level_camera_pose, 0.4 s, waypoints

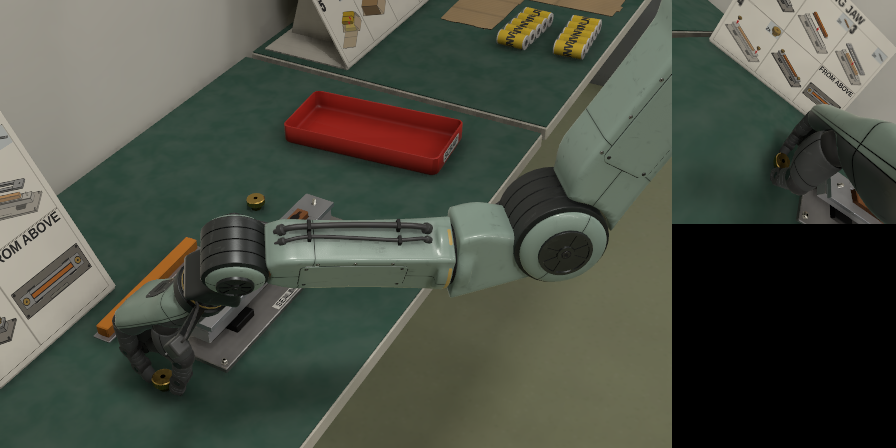R -247 867 830, 0 100 0, -86 -1 51, 13, tips 20 34 149, 21 77 150, 8 54 76, -13 52 68. Camera 1737, -2 61 79, 100 4 0
R438717458500600500414499551013t500500500i500500500m500500500r500500500

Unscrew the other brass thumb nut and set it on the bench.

R438717458500600500414500551017t500496500i500504500
